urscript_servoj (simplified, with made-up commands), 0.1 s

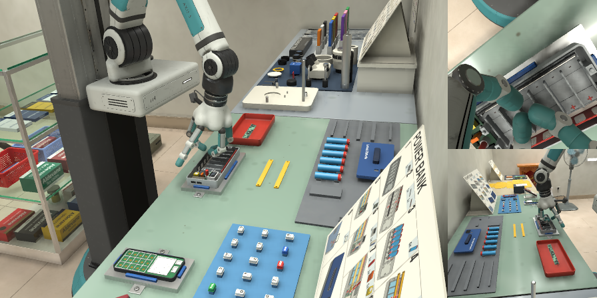R joints 15 18 132 -7 42 -19, 374 -103 810, -23 -2 -97, 96 17 -23, 10, tips 0 -13 133, 112 -37 129, 8 11 133, -8 11 132, -112 -36 130. Torso joints 597. Base. Camera 972 -1015 1343, -46 77 -44, 87 48 -7
servoj([0.2593, 0.3204, 2.3035, -0.1193, 0.7342, -0.3373])
rq_move(239)
set_thumb([0.000, -0.013, 0.133])
set_index([0.112, -0.037, 0.129])
set_middle([0.008, 0.011, 0.133])
set_ring([-0.008, 0.011, 0.132])
set_little([-0.112, -0.036, 0.130])
set_torso([0.597])
set_base([0.000, 0.000, 0.0000])

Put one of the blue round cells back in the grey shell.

servoj([0.2577, 0.3158, 2.3012, -0.1180, 0.7414, -0.3374])
rq_move(238)
set_little([-0.113, -0.036, 0.129])
set_base([0.000, 0.000, -0.0002])
